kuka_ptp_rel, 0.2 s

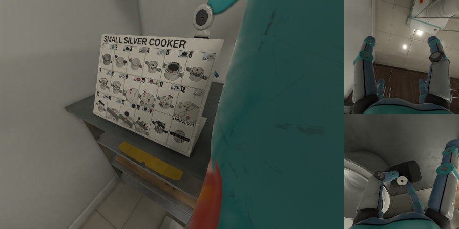R joints 25 108 -60 106 100 -52 -112, 287 -585 97, 0 0 -100, -49 87 0, 22, tips 0 -17 123, 96 0 109, 0 18 123, -92 0 112. L joints 63 82 -69 140 -95 80 -48, 299 297 166, 0 0 -100, -50 -87 0, 126, tips 0 73 123, 73 0 123, 0 -73 123, -73 0 123. Torso joints 505. Base. Head -60 38. Camera 119 -75 291, 39 -68 -62, -87 -50 0

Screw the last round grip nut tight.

R: GRIP(17.3)
R: SET_thumb({thumb_x 0.0, thumb_y 3.7, thumb_z 0.0})
R: SET_middle({middle_x 0.0, middle_y -1.9, middle_z -0.9})
